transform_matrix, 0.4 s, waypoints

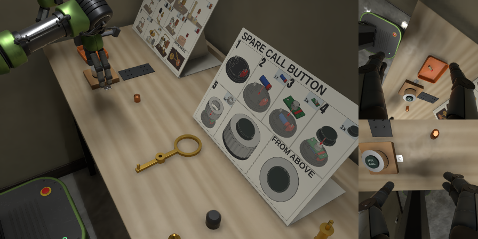R 431 -88 120, 0 1 -100, -1 -100 -1, 102, tips 0 -60 145, 12 59 147, -12 59 147. L 416 249 117, 0 0 -100, 94 35 0, 126, tips 0 75 145, 12 -74 147, -12 -74 147. Base. Camera 202 -907 683, 39 62 -68, 84 -54 0
right matrix: 1.000 -0.006 0.002 0.431 -0.006 -1.000 0.009 -0.088 0.002 -0.009 -1.000 0.120; gripper: 0.102; thumb: 0.000 -0.060 0.145; index: 0.012 0.059 0.147; middle: -0.012 0.059 0.147
left matrix: -0.351 0.936 -0.004 0.416 0.936 0.351 -0.002 0.249 -0.001 -0.005 -1.000 0.117; gripper: 0.126; thumb: 0.000 0.075 0.145; index: 0.012 -0.074 0.147; middle: -0.012 -0.074 0.147
base: 0.000 0.000 0.000

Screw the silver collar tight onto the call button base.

right matrix: 0.996 -0.090 0.001 0.411 -0.090 -0.996 0.002 -0.158 0.001 -0.002 -1.000 0.130; gripper: 0.114; thumb: 0.000 -0.067 0.145; index: 0.012 0.066 0.147; middle: -0.012 0.066 0.147
left matrix: -0.351 0.936 -0.004 0.417 0.936 0.351 -0.001 0.249 0.000 -0.005 -1.000 0.117; gripper: 0.125; thumb: 0.000 0.074 0.145
base: 0.001 0.000 0.000
